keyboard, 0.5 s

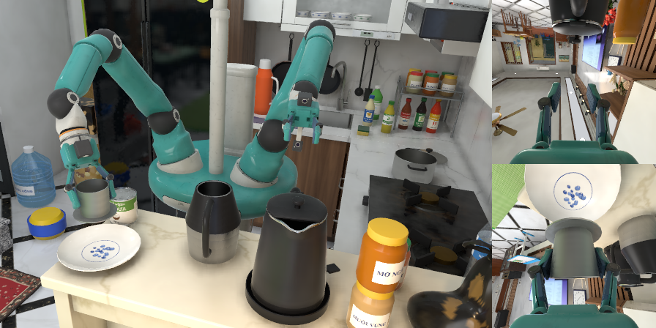R -317 461 800, 38 79 -48, 78 0 62, 67. L 133 285 805, -14 12 -98, 99 0 -14, 46. Camera 1531, 2 41 91, 100 -5 0

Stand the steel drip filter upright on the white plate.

R> a1 f17 x10 L> d1 f16
